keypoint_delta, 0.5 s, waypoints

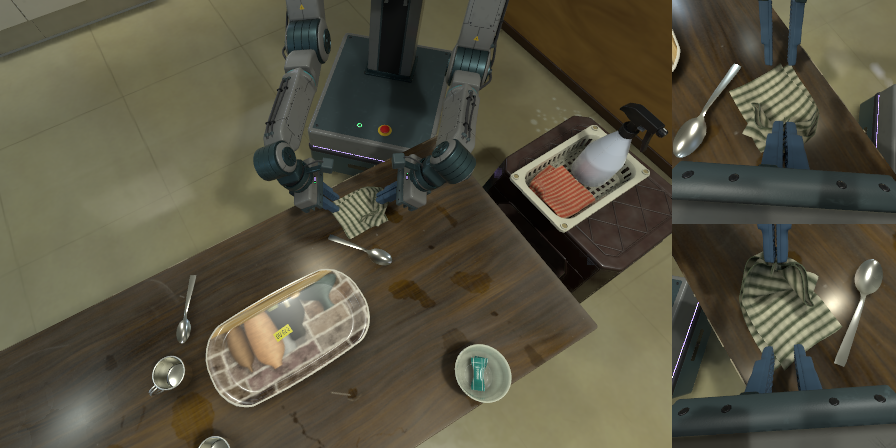R -35 878 481, 54 84 -1, 0 -1 -100, 22. L 82 856 480, -61 79 7, 11 0 99, 2. Camera 1418, -3 90 43, 100 3 0

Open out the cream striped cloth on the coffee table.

R522514474473508533496508536 L501500500499500496500500504
